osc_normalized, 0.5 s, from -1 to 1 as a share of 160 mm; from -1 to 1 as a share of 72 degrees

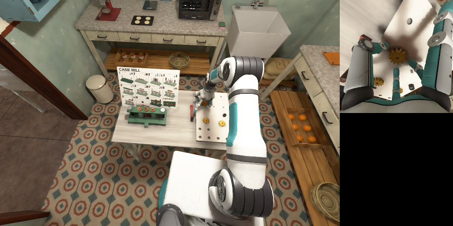R 658 75 27, 0 0 -100, -18 -98 0, 67, tips 0 -42 147, 109 -36 132, 24 33 147, -25 34 146, -112 -37 129. Base. Camera 9 201 926, 49 10 -87, 20 -98 0

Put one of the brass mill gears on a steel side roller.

[-0.003, -0.001, -0.073, 0.000, 0.000, 0.000, 0.37, 0.000, 0.049, 0.000, 0.000, 0.000, 0.000, -0.026, -0.038, -0.004, 0.025, -0.035, 0.000, 0.000, 0.000, 0.000, 0.000, 0.000, 0.000]
